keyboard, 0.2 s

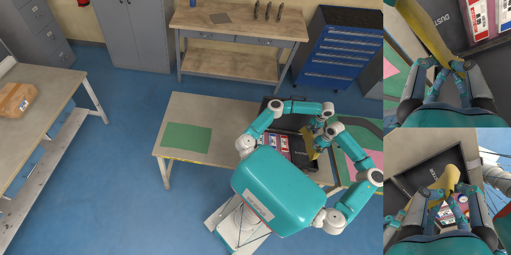R 797 1171 672, 0 100 0, -98 0 -19, 0, tips 0 -11 120, 20 0 123, 0 1 118, -20 0 123. L 810 1172 815, 0 100 0, -98 0 -20, 0, tips 0 12 123, 20 0 123, 0 2 118, -21 0 124. Base. Camera 1360, 0 82 58, 100 -1 0

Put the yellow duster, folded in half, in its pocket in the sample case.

R> d10 f7 s3 e1 L> d14 f7 s2 e1
